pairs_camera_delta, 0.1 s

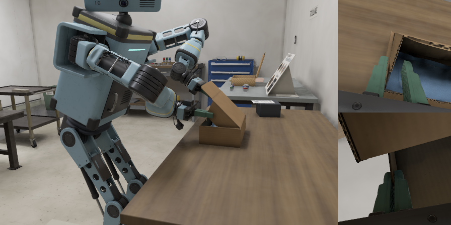R 163 9 1081, 92 17 -36, 39 -27 88, 3. L 208 -75 1287, 80 58 -16, -34 21 -92, 21. Base. Camera 378, -1 -97 -23

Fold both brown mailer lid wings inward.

R: position x=+0 y=+2 z=+1 rotation rx=-0.2 ry=+0.1 rz=-0.8 grip=+1 | L: position x=+2 y=-13 z=+14 rotation rx=+4.3 ry=+5.4 rz=+4.4 grip=+2 | base forward=+0 left=+0 turn_left=+0.0
